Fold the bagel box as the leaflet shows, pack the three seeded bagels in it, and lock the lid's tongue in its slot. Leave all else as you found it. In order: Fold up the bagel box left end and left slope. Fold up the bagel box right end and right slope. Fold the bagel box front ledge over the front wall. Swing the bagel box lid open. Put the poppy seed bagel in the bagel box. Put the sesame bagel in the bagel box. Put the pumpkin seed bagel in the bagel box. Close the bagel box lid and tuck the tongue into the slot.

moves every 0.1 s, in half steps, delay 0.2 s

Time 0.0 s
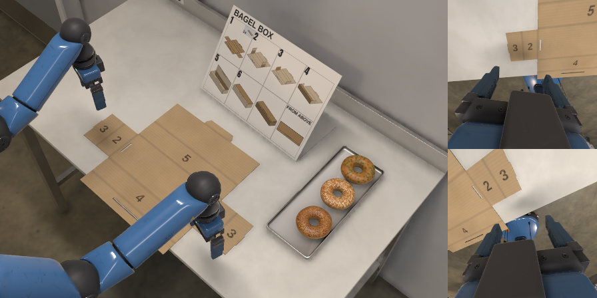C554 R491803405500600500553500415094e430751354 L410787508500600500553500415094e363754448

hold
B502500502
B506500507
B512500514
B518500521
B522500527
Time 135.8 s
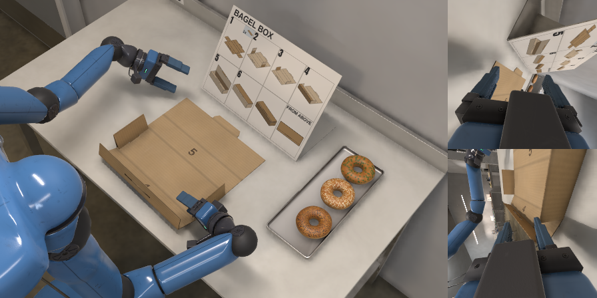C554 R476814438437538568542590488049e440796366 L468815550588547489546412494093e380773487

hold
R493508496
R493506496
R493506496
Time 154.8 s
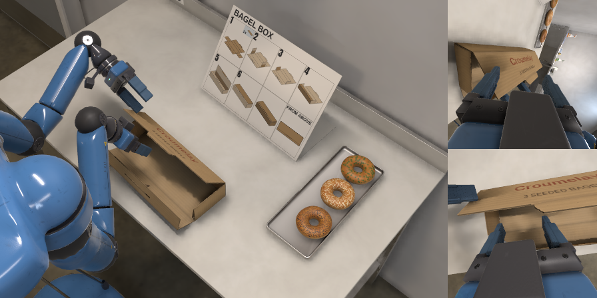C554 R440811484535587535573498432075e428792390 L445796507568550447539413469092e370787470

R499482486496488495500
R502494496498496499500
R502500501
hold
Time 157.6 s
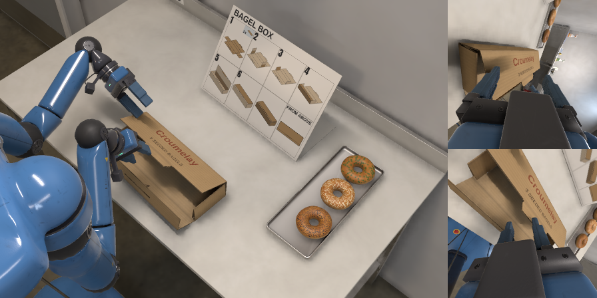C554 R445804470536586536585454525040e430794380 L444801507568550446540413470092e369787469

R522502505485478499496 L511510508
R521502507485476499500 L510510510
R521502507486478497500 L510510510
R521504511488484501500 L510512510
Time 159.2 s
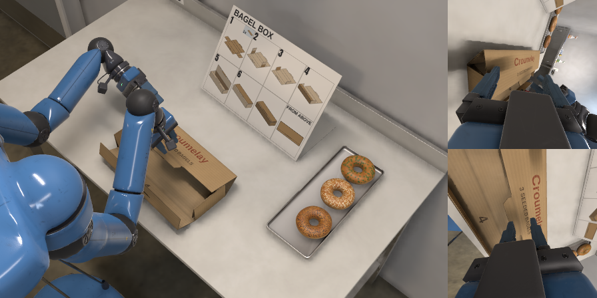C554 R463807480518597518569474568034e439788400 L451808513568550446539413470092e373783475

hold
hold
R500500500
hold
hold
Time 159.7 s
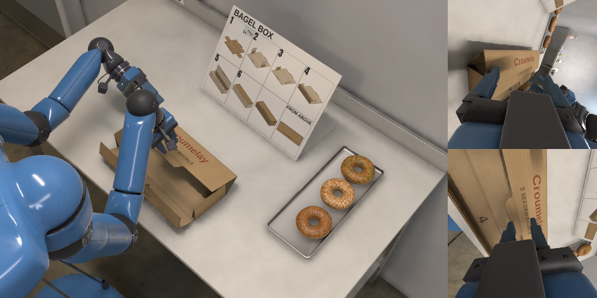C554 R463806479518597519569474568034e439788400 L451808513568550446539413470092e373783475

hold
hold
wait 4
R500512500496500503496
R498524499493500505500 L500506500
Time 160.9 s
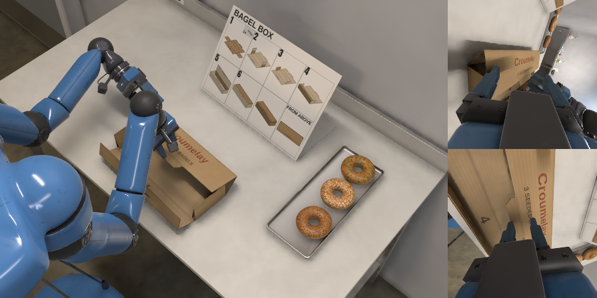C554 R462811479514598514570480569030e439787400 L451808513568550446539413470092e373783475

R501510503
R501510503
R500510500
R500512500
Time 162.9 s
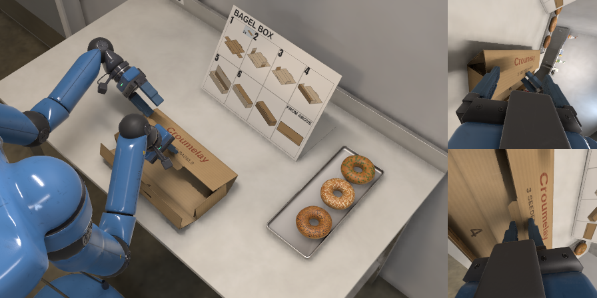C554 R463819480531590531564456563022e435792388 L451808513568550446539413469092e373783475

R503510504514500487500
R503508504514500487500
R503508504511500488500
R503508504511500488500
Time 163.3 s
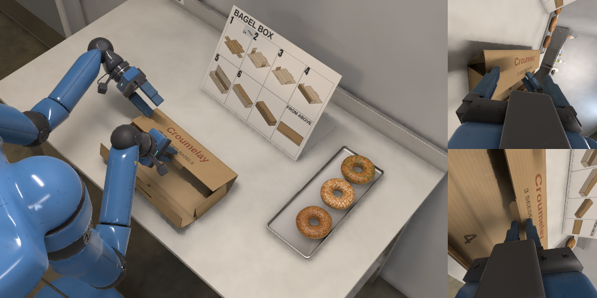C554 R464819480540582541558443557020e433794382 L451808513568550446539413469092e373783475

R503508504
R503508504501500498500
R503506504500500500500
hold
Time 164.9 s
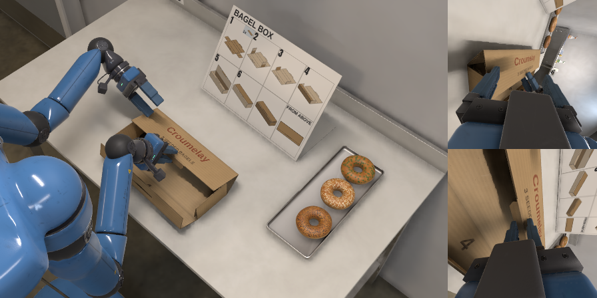C554 R464819480546576546554434553028e432795376 L451808514568550446539413469092e373783475

R502504501496500503500 L500506500
R504504502495500504500
R505506503495500504500
R505508503495498504500
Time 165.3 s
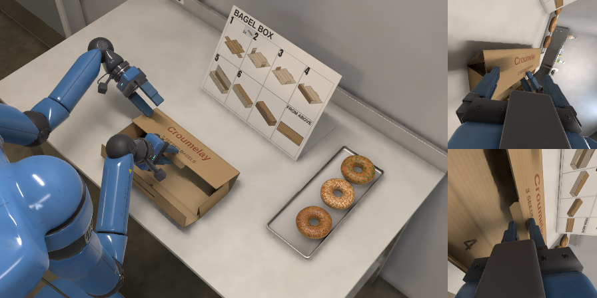C554 R464820481546576546554435554029e432795377 L451808514568550447539413469092e373783475

R505508503494498506500
R505510503494500506500
R505510503496500503493
hold
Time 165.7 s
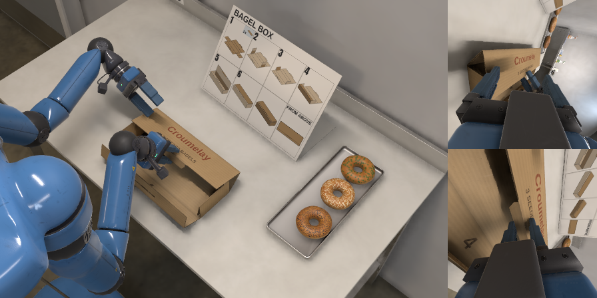C554 R464820481542579544556439556030e433795379 L451808514568550447539413469092e373783475

hold
hold
R501510498496500503500
hold
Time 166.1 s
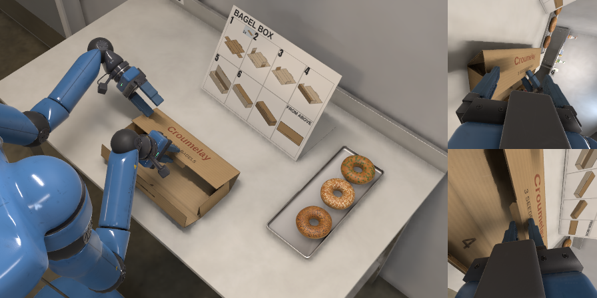C554 R465820481542580544556440557026e433795380 L451808514568550447539413469092e373783475

R503512499500502500500
R502512501504502497500
R504512502506500494500
R504512502507500490500
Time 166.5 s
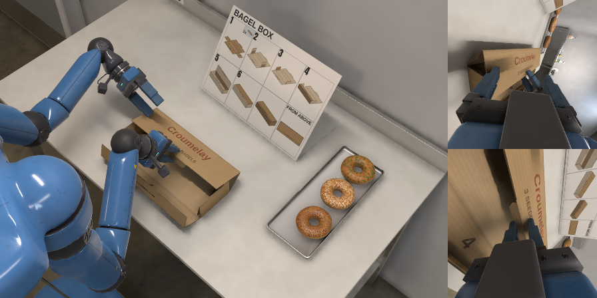C554 R465820481543579544556439556025e433795379 L451808514568550447539413469092e373783475

R504510500506500492500
hold
R503510499
hold
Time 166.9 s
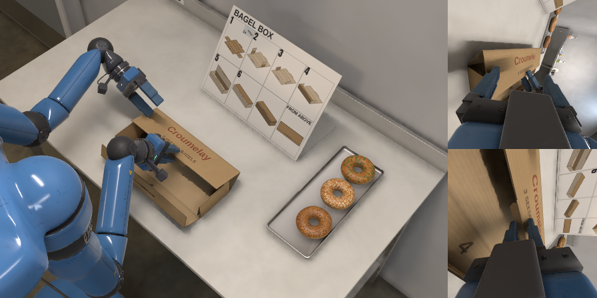C554 R465820482548573549551432552025e432795376 L451808514568550447539413469092e373783475

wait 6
L502500501
R503510499499502502495 L500492504
L484482517
R503510499497500501500 L470474527
R502504501497498501500 L463470532
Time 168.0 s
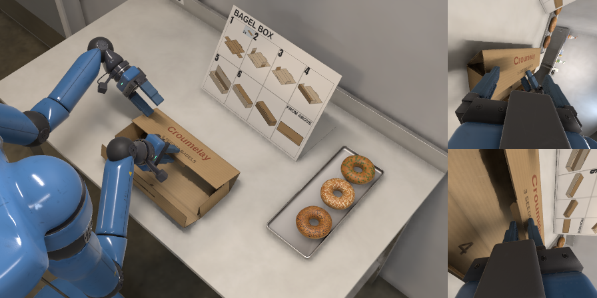C554 R465820482548573549551431552025e432795375 L451807514568550446539413469093e373783475

R498500499496496503500 L462468534
R500494500 L460468533
R501488503499498502494 L462472530
R503484504 L477482517
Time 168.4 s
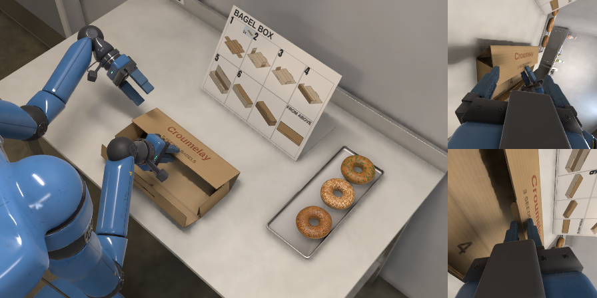C554 R465820482547573550550432553021e432795375 L443800520568550447539413469093e371781479

R504486505
R506486506
R505484507500500500497
R507482508
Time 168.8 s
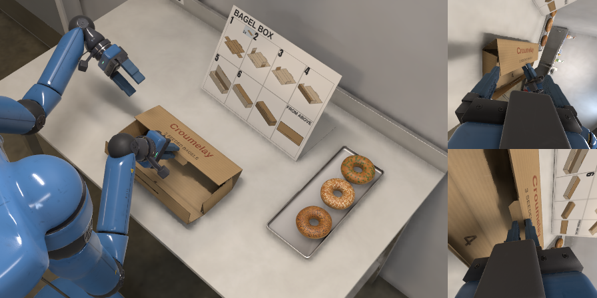C554 R466817482546574550550432554016e433795377 L438796524568550447539413469093e370780482

R507482508
R507486508
R509486509500500500497
R509486509
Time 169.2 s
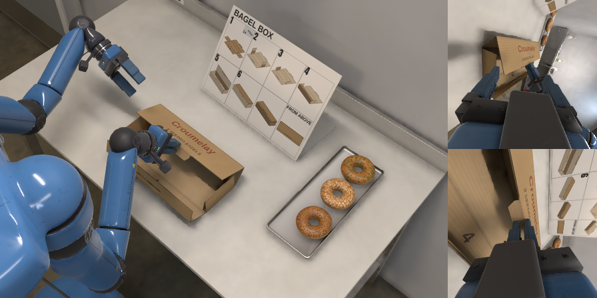C554 R467813484546574550550432554012e433795379 L438797524568550446539413469093e370780482

R509486509
R510486510
R509488509
R506492506
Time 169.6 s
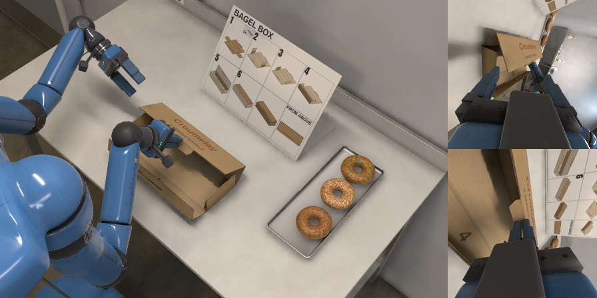C554 R469809486546574550550432554009e434794382 L438797524568550446539413469093e370780482

hold
hold
hold
hold
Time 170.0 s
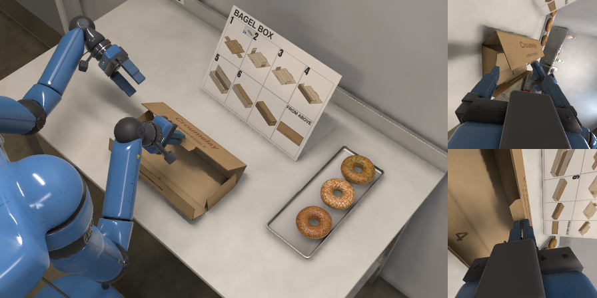C554 R470808487546574550550432554009e434793384 L438797524568550446539413469093e370780482

R500502500
R498502499
hold
hold
hold
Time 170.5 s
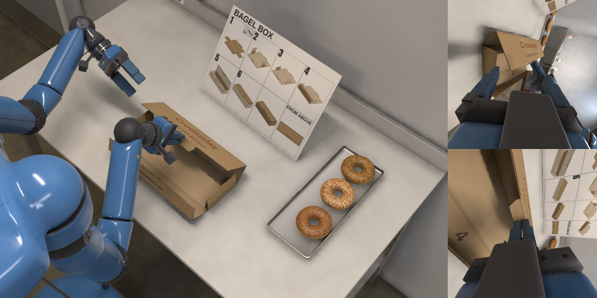C554 R470808487546574550550432554009e434793384 L438797524568550446539413469093e370780482

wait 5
L523508503502502501486
L547518505504502505471
L556520505505502507500
L555520507505502507460
L553518508506500506464
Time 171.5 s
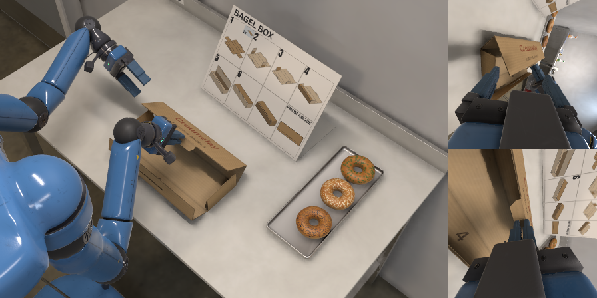C554 R470808487546574550550432554009e434793384 L443799525567552446540414468093e372778484

L550518504504500505500
L546512486
L543506466502500501500
L540504455
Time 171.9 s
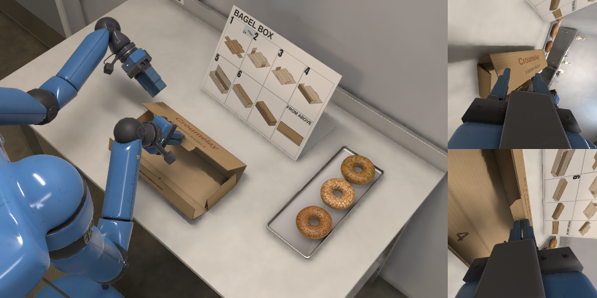C554 R470808487546574550550432554009e434794384 L455803526564556447544417464050e380773487

L541500456
L541500456
L539502460
L529506466
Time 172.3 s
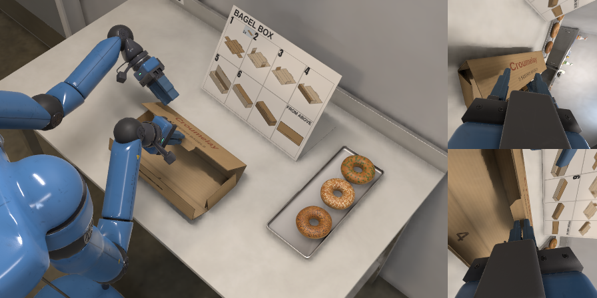C554 R470808487546574550550432554009e434794384 L464804518563557448544418464050e383775482

L519508472
L516508474
L515508476
L506508485
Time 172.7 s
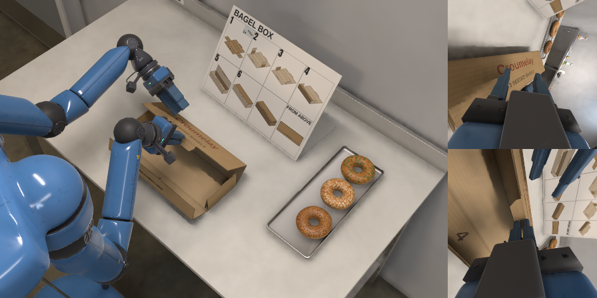C554 R470808487546574550550432554009e434794384 L471805510563557448544418464050e385777478

L498510492
L496510495
L496510495
L496510495
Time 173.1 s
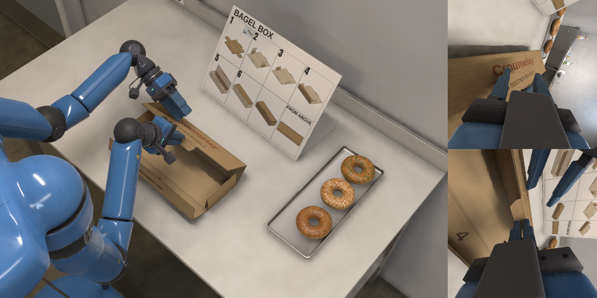C554 R470808487546574550550432554009e434794384 L473807506563557448544418464049e385779475

L496510498
L498510499
L500510500
L500512500
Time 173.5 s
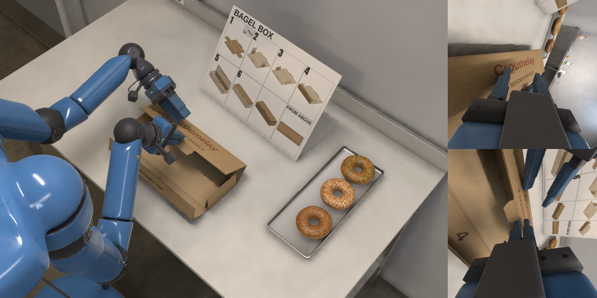C554 R470808487546574550550432554009e434793384 L472809505563557448544418464049e384779474

L500512500
L500514500
L501518503
L501516503
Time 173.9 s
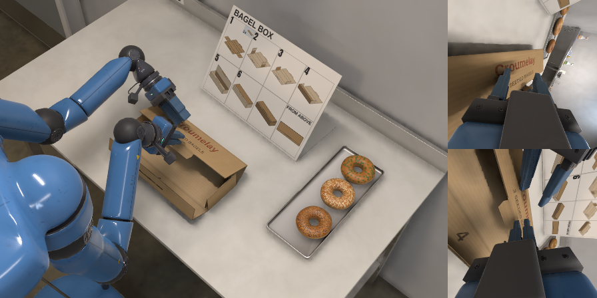C554 R470808487546574550550432554009e434794384 L472811505563557448544418464049e384780474

L501512503
L499514502
L499516502
hold
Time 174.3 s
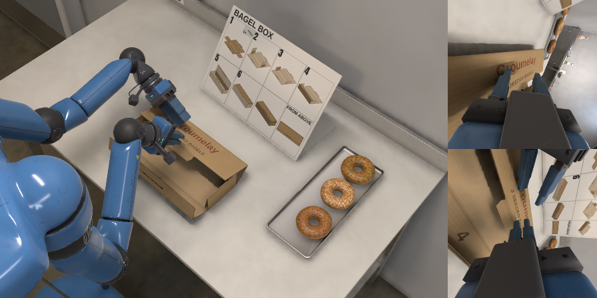C554 R470808487546573550550432554009e434793384 L472813506563557447544418464048e384779475

hold
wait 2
R503502504
R503502506
hold
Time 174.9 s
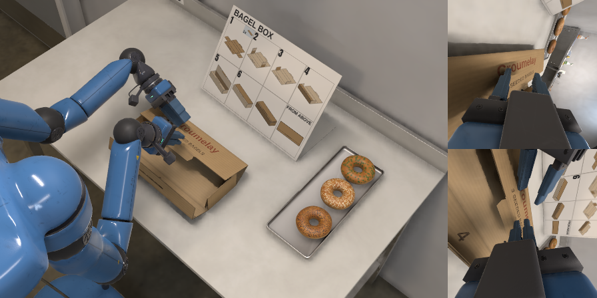C554 R470808487546573550550432554009e434793384 L472814506564556447544417464047e384779475

R501500503
hold
hold
hold
hold
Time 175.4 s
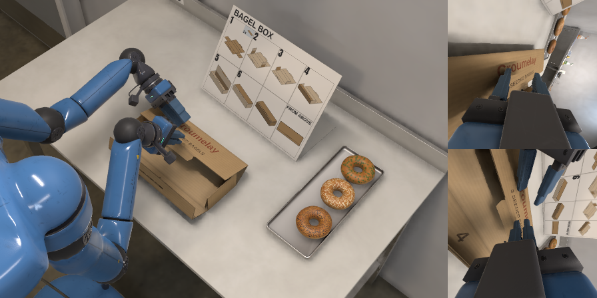C554 R470808487546573550550432554009e434793385 L472814506564556447544417464047e385779475

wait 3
R499514497500500500518 L502514501
R495528493 L502516501
R493534492
R495532493500498500500 L500516500
R500530500
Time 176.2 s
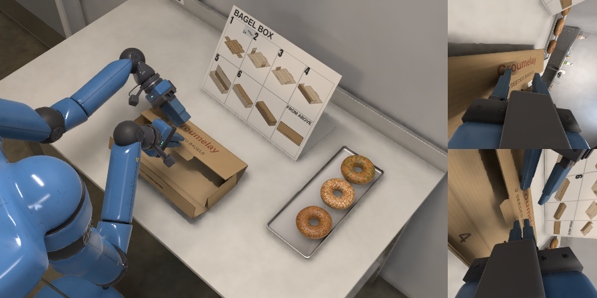C554 R469811486546573550550432554009e434794383 L472814506564556447544417464046e385779475

R507526508
R509520509
R507512508
R507510508
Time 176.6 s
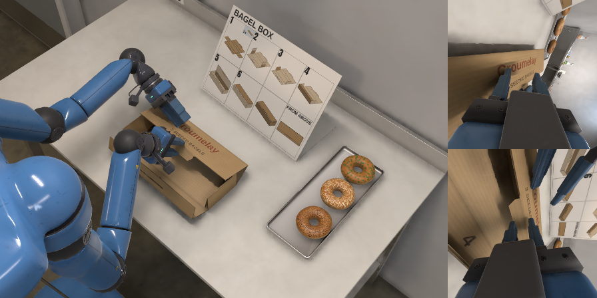C554 R469817486546573550550432554027e433794380 L472814506564556447544417464046e385779475

R508510511
R508510511
R509508509500500500496
R509506509
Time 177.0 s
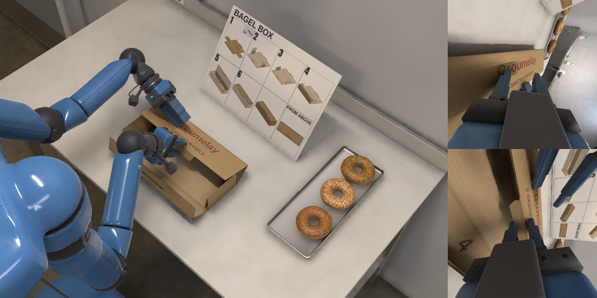C554 R470819487546573550550432554027e434794381 L472814506564556447544417464047e385779475

R509506509499500502492
R509506509
R509512509500500500500
R510512510503500495500
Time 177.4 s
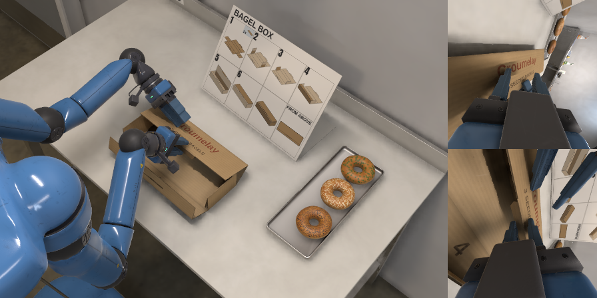C554 R472819489546573550550432554021e434794382 L472814506564556447543417464047e385779475

R509512509506500492495
R507512508510500490500
R506512506512500490500
R506510506511500492500
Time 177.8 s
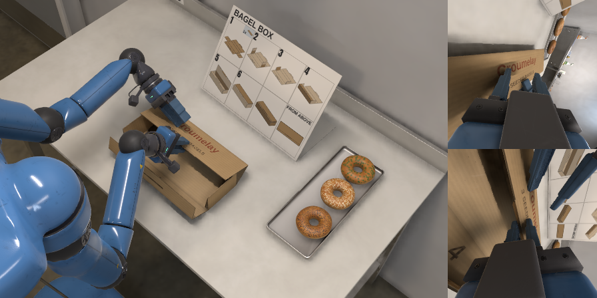C554 R472819490549570553547428551017e434794381 L472814506564556448543417464047e385779475

R505510507509500491495
R507508508509500491500
R506510506508500493500
R506508506508500493500
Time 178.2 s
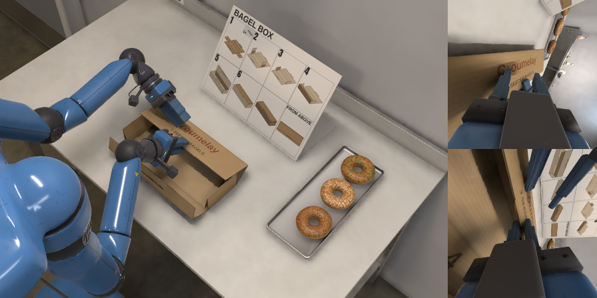C554 R473819490554560559541420544014e433795377 L472814506564556448543417464047e385779475

R506508506506500492500
R503508506505500496500
hold
hold
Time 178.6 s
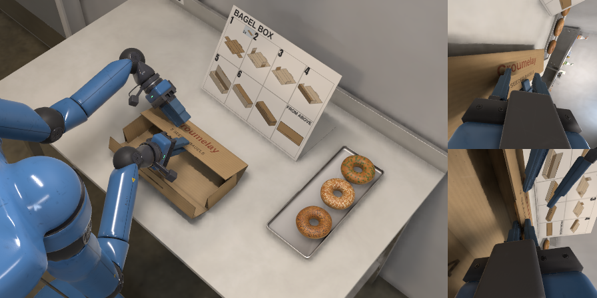C554 R473819490558552563535414538013e432796374 L472814506564556448543417464047e385779475

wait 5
R503506504497500501496
R501506503
R503504504 L500512500
R503502504 L500506500
R501496503 L498500499
